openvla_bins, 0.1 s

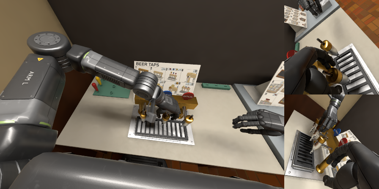R 413 140 398, -36 41 84, -82 -57 -7, 26, tips 15 26 124, 24 67 126, 7 68 126, -10 40 66, -21 39 60. L 115 105 456, 0 61 79, -100 -4 2, 46, tips 15 -16 124, 24 -77 125, 6 -77 125, -10 -40 66, -22 -39 59. Base. Head 7 52. Camera 626, 0 -60 -80

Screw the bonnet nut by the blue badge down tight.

128 128 128 128 128 128 70 128 128 128 128 128 128 128 128 128 128 128 128 128 128 128 128 128 128 127 109 103 124 128 128 128 128 128 128 128 128 128 128 128 128 128 128 128 128 128 128 128 128
